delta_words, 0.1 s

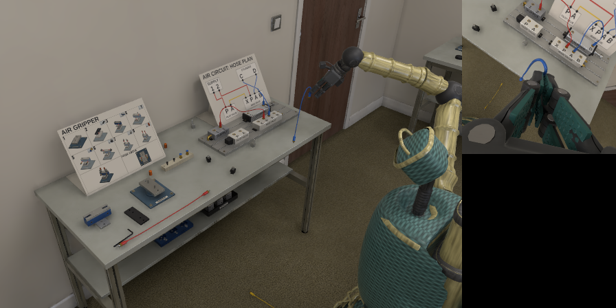R 386 886 1762, -52 82 25, 43 0 90, 2. Base. Camera 2029, 0 57 82, 100 0 0

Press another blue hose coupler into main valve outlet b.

R right 0 close 2 B500500500
